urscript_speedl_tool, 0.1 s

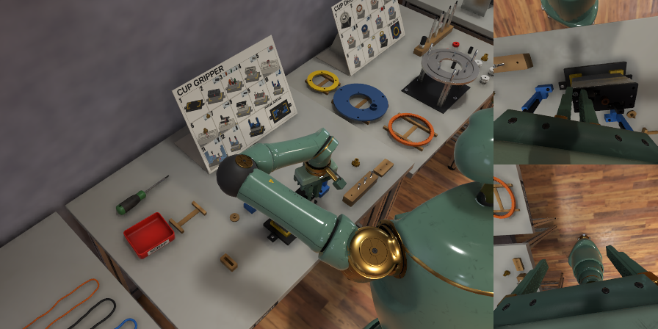R 756 952 880, 0 100 -1, 82 0 -57, 110. L 187 1086 808, 0 100 0, -90 0 -43, 14. Base. Camera 1184, 0 76 65, 100 0 0

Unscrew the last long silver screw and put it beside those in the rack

speedl(in_tool([0.000, 0.000, 0.000, 0.00, 0.00, 0.00]), a=5) # right
rq_move(0) # right
speedl(in_tool([0.000, 0.000, 0.000, 0.00, 0.00, -0.98]), a=5) # left
rq_move(255) # left
set_base([0.000, 0.000, 0.00])
